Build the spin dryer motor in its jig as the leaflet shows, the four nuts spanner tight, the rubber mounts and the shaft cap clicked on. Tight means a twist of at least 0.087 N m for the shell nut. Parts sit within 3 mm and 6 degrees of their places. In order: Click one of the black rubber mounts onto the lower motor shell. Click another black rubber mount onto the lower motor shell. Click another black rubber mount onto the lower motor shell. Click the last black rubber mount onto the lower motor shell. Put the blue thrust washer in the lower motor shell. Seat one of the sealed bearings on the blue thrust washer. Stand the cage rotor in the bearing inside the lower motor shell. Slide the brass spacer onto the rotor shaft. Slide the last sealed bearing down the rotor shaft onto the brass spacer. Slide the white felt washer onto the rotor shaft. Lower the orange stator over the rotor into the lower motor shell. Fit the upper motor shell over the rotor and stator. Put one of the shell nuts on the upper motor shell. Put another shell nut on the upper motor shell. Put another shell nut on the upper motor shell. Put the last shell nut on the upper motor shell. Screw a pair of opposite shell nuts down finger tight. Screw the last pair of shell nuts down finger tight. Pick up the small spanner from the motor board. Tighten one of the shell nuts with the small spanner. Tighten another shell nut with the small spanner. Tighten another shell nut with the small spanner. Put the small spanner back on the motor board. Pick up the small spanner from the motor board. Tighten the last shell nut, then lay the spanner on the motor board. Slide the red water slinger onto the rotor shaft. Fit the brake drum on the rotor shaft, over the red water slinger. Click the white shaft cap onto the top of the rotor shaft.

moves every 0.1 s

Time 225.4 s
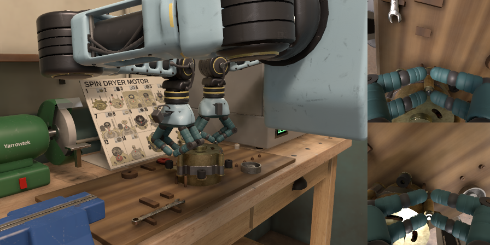C511 R517558477501600500598499522001t519492609i519509609m481509609r481491609e586485501 L491558442499600500415499553001t519508609i519491609m481491609r481509609e454495376

R503499499500519501500t500504500i500495500m500501500r500499500 L498500501500520500500
R506500499500533501500t500501499i500498498m500497498r500502498 L497500503500534500500t500499499i500502498m500502498r500497498
R508501498500546500500 L496500505500547500500t500497497i500505495m500506495r500494495
R509500497500555500500 L496500507500557500500
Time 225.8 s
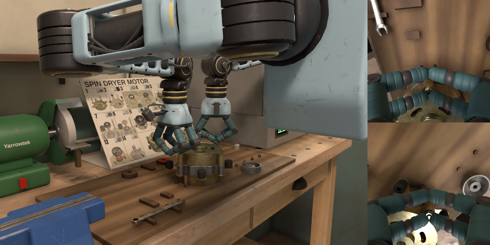C511 R518558477500600500599500488000t519494609i519507609m481509609r481492609e589486502 L490558443500600500439500579000t519506609i519493609m481492609r481508610e454494376

R509500495501558500500e504500500 L497500508500561500500t500500499i500501499m500502498r500498498
R508500494501559500500e505499501 L499500509500562501500t500501500
R508500493500560500500e503499500 L500500510501562501500
R506500492500560500500 L502499509501562501500
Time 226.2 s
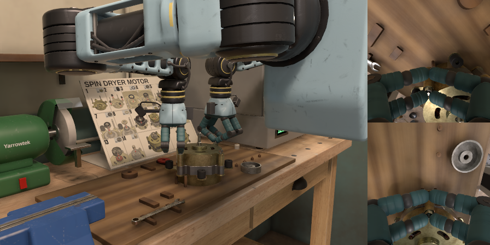C511 R521558475500600500568501427000t519494608i519507608m481509609r481491609e591486502 L489558446500600500508500600000t519507608i519493608m481491609r481508609e455493379

R505500491500560500500 L504499509500563500500
R503500490500559500500 L505500508500563500500
R502500490500558500500 L506500507500561500500
R501500491500549500500 L507499505501551500500
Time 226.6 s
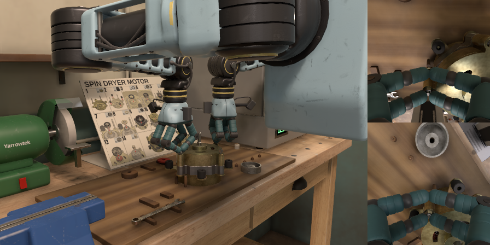C511 R522558472500600501504501400000t519494608i519507608m481508609r481491609e591487502 L490558449500600500573500568000t519507608i519493608m481491610r481508609e457493382

R500500493500538500500e495500500 L506499503501539500500
R500500495500522500500 L504500502501523500500
L502500500500511500500
R501500498500503500500
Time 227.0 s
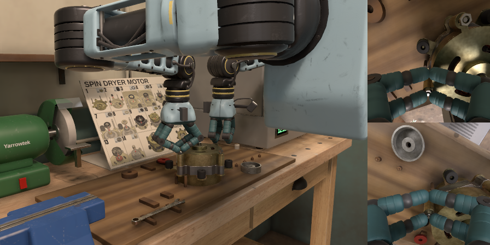C511 R522558471500600501470501405000t519494608i519507608m481508609r481491609e590487502 L492558451500600501593500538000t519507608i519493608m481490610r481508609e457492383

R501500499
hold
hold
R501499499499500500500t500499500i500501500m500500499r500501499 L501499499t500501500i500499500m500502498r500499499
R502498499499499500500t500495501i500504501m500503500r500498500 L501497500t500504501i500496501m500499499r500502500
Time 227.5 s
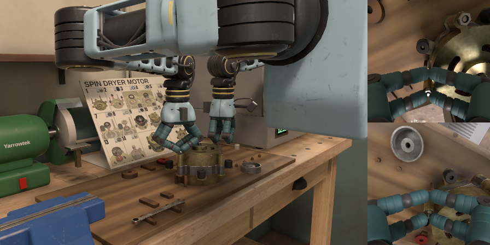C511 R522558471500600500469500405000t519493608i519508608m481509609r481491609e590487502 L492558451500600500593500537000t519508608i519493608m481491609r481508609e457492383

R504493499499496500500t500493501i500506501m500505500r500495500 L501493500500496500500t500505501i500494501m500497500r500504500
R507487498500492500500i500506500m500505500 L501488501500492500500m500496500
R509483496500484500500i500504500 L501484502500483500500t500503500m500497500r500503500
R510483494500476500500m500502500 L501484503500476500500r500502500
